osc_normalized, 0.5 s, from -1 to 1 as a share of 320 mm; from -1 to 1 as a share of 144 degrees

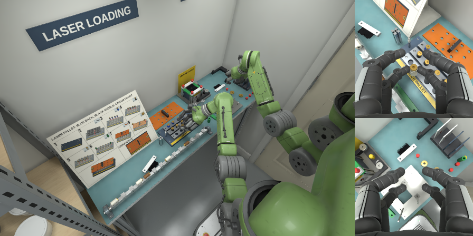R 594 -424 166, 39 -31 -87, -62 -78 0, 30, tips 19 -23 146, 18 23 147, -18 23 147, -18 -23 147. L 581 -12 96, 47 55 -69, 77 -63 2, 30, tips 18 23 147, 18 -23 147, -18 -14 148, -18 14 148. Base. Camera 151 381 874, 48 -40 -78, -64 -77 0

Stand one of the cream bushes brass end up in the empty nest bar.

[0.000, 0.000, 0.000, 0.000, 0.000, 0.000, 0.52, 0.000, 0.000, 0.000, 0.000, 0.000, 0.000, 0.000, 0.000, 0.000, 0.000, 0.000, 0.000, 0.038, -0.022, -0.092, 0.063, -0.046, -0.038, 0.52, 0.000, 0.000, 0.000, 0.000, 0.000, 0.000, 0.000, 0.000, 0.000, 0.000, 0.000, 0.000, 0.000, 0.000, 0.000]
